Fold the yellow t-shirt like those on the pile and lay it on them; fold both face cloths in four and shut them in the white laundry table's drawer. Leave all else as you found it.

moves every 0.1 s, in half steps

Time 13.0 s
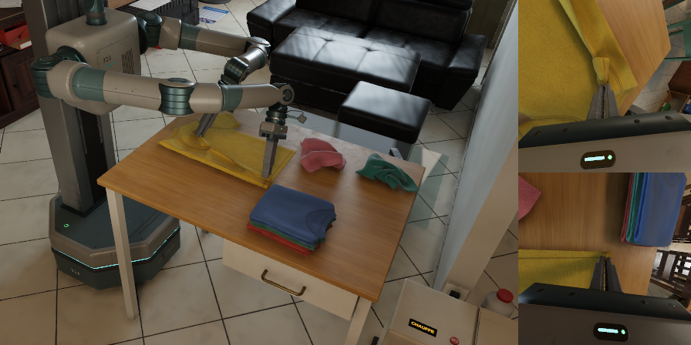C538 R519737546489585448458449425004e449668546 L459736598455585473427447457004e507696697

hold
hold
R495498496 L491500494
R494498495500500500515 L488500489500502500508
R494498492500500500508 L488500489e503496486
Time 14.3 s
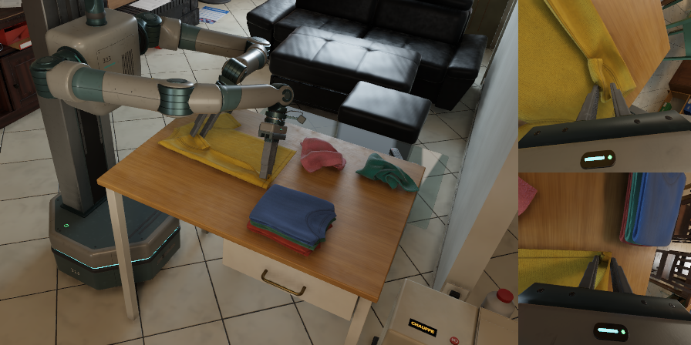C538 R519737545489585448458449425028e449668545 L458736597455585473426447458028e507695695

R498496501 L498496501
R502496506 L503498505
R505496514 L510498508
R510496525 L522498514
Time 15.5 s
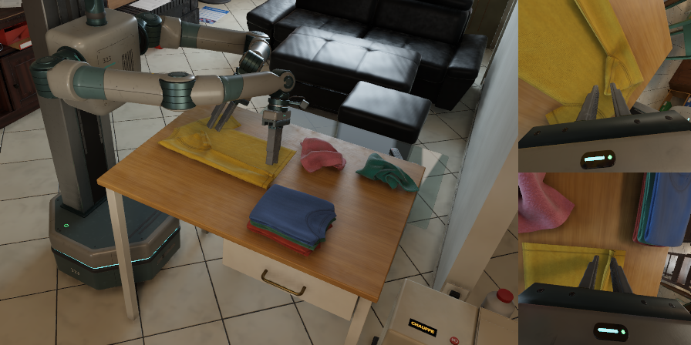C538 R524731558497591459455462419028e450665548 L473731605455585473427447457028e507693705

R479462519523504491500 L536466534510490493500
R473462514521508495500 L537466540515486490500
R471464510521510495504 L537466543516484489504
R465466509519510496500 L537466547517482486500e498452528
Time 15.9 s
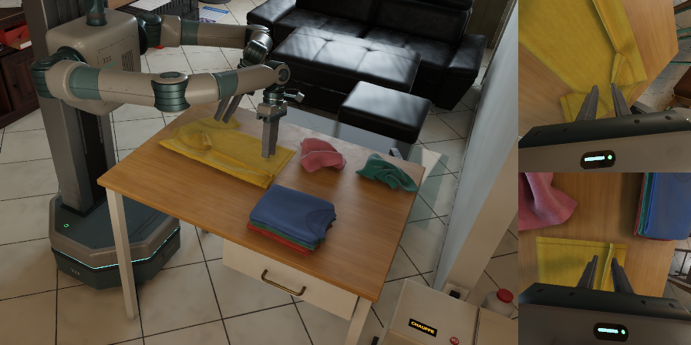C538 R520726561499595470451473417032e446661540 L479726611461589476428454448032e506687709

R461466507519512496500 L540466550517480486500
R455464505519512496500 L541464552517480486500
R451464502519512496500 L541464552516482489500
R446464499519510496500 L539466553516482489500
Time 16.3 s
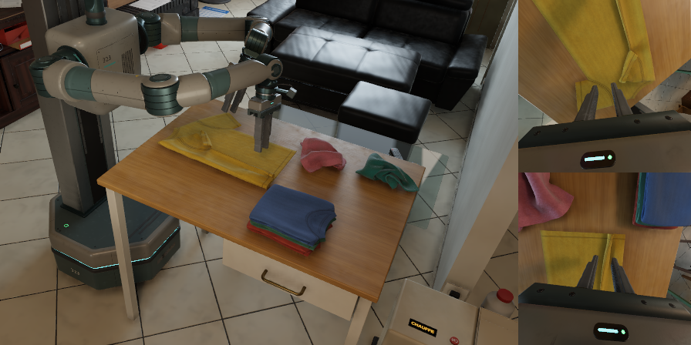C538 R513720562500598480445483418032e442659531 L485721620470593480431464437032e506680714

R444466497518510497500 L538466552516484489500
R445470494516508499500 L534468549515484490500
R451474495514508500504 L530470543513488491504
R462480495512506499500 L521478534510490493500
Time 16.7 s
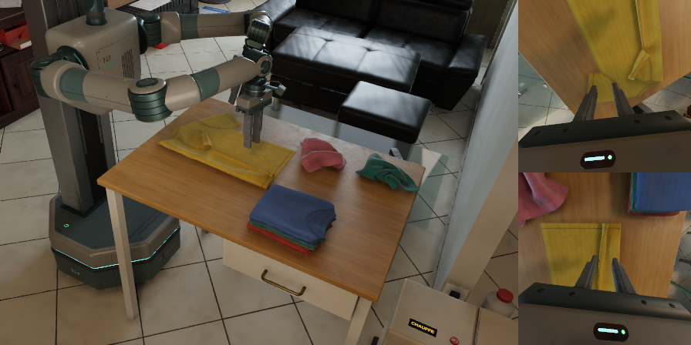C538 R505716561501599489441491420036e436658521 L491716627476596485435473429036e504675719

R473484497 L514484524507494495500
R483490497504502499500 L507490514
L503494508502498499500
hold
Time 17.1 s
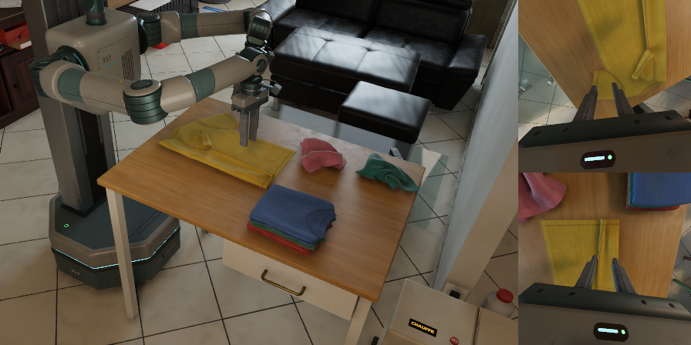C538 R503714561501600491440493420036e433657518 L493715630478597486436475427036e504673720

hold
hold
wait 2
R502504489503498501496
R509510477503496501487
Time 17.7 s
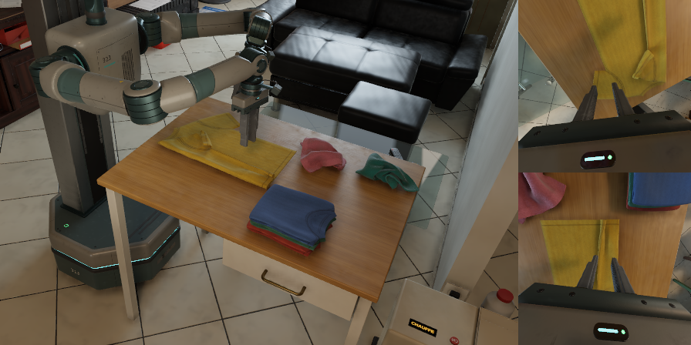C538 R503715560501600492440494420023e433657518 L493715630478597487436475427036e504673720

R516524457506492501500
R523534442506488501490
R529546436507484500500
R530554438507484500500
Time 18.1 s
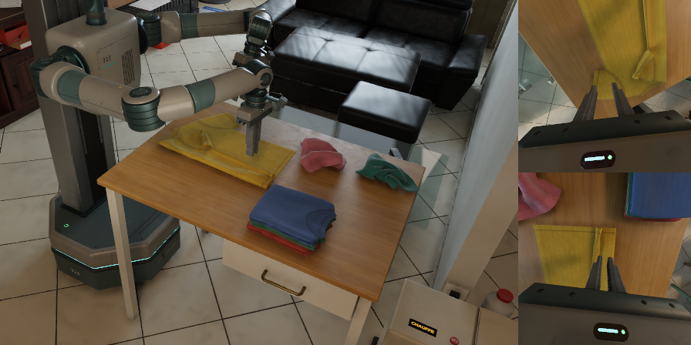C538 R507720552500600495446496416013e432661516 L493715630478597487436475427036e504673720

R532560444507484500500
R532564451507484500487
R534568462507486500500
R533568470504490499500
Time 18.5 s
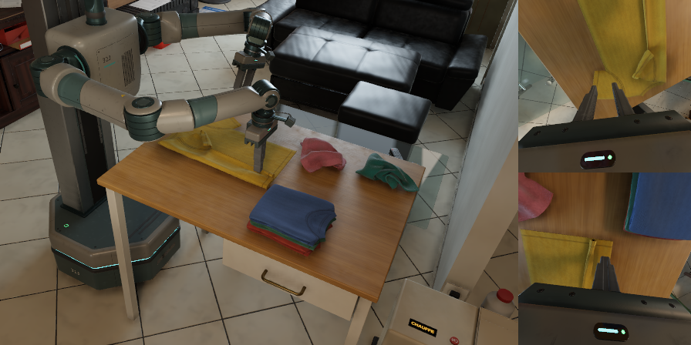C538 R513731544499600500453500412000e433668515 L493715630478597487436475427036e504673720

R525560480
R519548489
R511530498
R506516505
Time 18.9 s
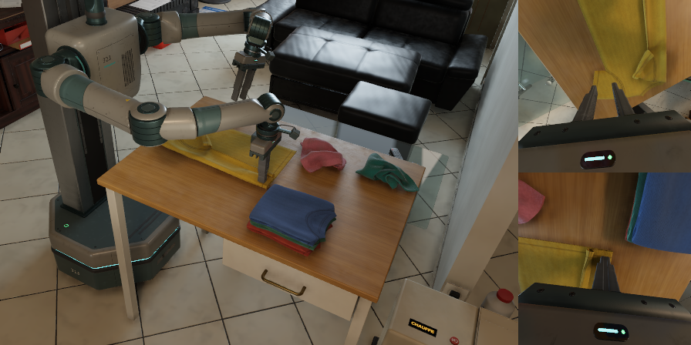C538 R516739542500600500454500411000e435673517 L493715630478597487436475427036e504673720

R505510511
R505506518
R510504525
R513500533
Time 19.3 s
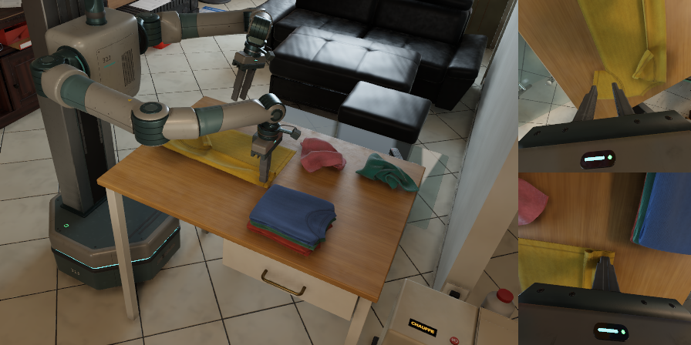C538 R518740545500600500454500411000e436674519 L493715630478597487436475427036e504673720

R516498537
R518498536
R519498538
R519498538
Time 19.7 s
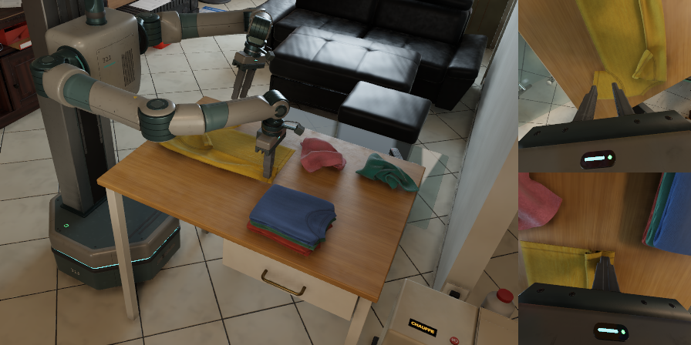C538 R521740551500600500454500411000e439674524 L493715630478597487436475427036e504673720

R518498536
R515496536
R510492532
R506488530
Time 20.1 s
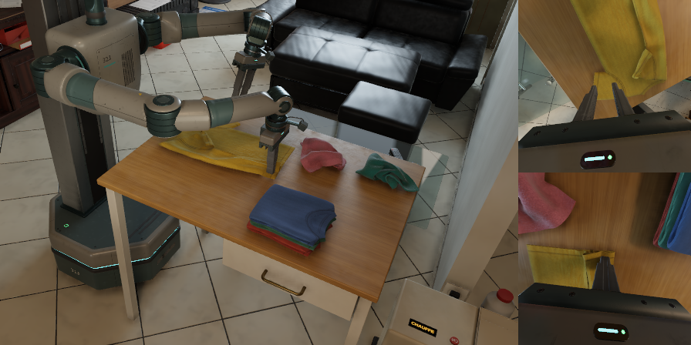C538 R524740557500600500454500411000e442674529 L493715630478597487436475427036e504673720

R501480523
R499476520
R499476516
R497480509
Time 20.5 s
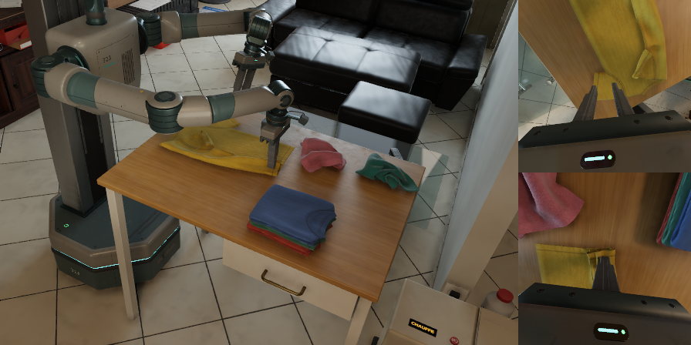C538 R524736560500600500454500411000e443672531 L493715630478597487436475427036e504673720

R496488505
hold
hold
hold
R493494500 L502498503502500499500
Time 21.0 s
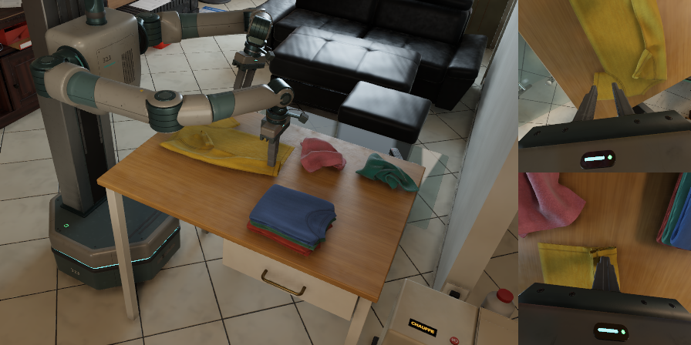C538 R524736561500600500454500411000e443672532 L493715630478597487436475427036e504673720

R487490502500502500500 L510498508
R473484504500506500500 L524498517502496496500
R460478506500508500500 L539498524502494496500e494496519
R445474509500512500500 L553496534504492495500e492490520
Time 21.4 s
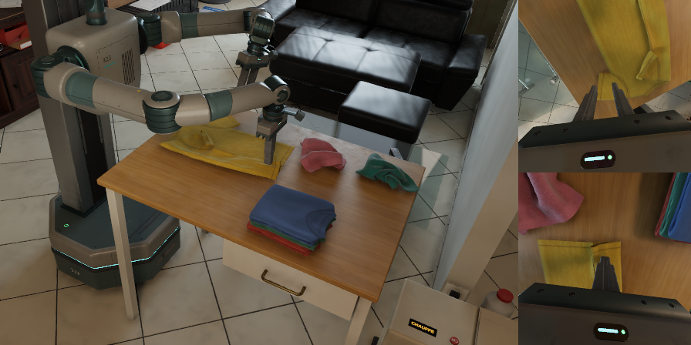C538 R520733561500600500452500412000e442671529 L497715633479597487437477426036e503673722

R435470511500514500500 L563496539505492494500
R424468516501518502500 L572496540506492491500
R416466516501520502500e466482451 L575498538508490490500
R410468521501520502500e464478452 L579498533509488489500
